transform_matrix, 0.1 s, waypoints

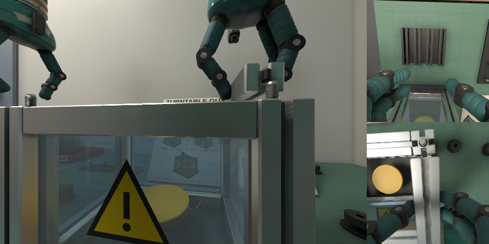R 314 -146 216, 0 0 -100, -46 -89 0, 24, tips 0 -21 145, 12 20 146, -12 19 146. L 498 194 237, -1 0 -100, 88 -48 -1, 43, tips 0 31 145, 12 -30 146, -12 -30 146. Base. Head -17 0. Camera 187 -27 173, 96 -30 0, -30 -96 0
right matrix: 0.890 -0.456 0.003 0.314 -0.456 -0.890 -0.004 -0.146 0.005 0.002 -1.000 0.216; gripper: 0.024; thumb: 0.000 -0.021 0.145; index: 0.012 0.020 0.146; middle: -0.012 0.019 0.146
left matrix: 0.476 0.880 -0.007 0.498 0.880 -0.476 -0.001 0.194 -0.004 -0.005 -1.000 0.237; gripper: 0.043; thumb: 0.000 0.031 0.145; index: 0.012 -0.030 0.146; middle: -0.012 -0.030 0.146
base: 0.000 0.000 0.000
head: -0.300 0.000

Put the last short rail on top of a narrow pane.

right matrix: 0.887 -0.462 0.003 0.317 -0.462 -0.887 -0.005 -0.146 0.005 0.003 -1.000 0.213; gripper: 0.009; thumb: 0.000 0.004 0.134; index: 0.012 0.000 0.138; middle: -0.012 -0.001 0.138
left matrix: 0.481 0.876 -0.010 0.498 0.876 -0.482 -0.002 0.194 -0.007 -0.008 -1.000 0.236; index: 0.012 -0.029 0.146; middle: -0.012 -0.029 0.146
base: -0.001 0.000 0.001
head: -0.297 0.000
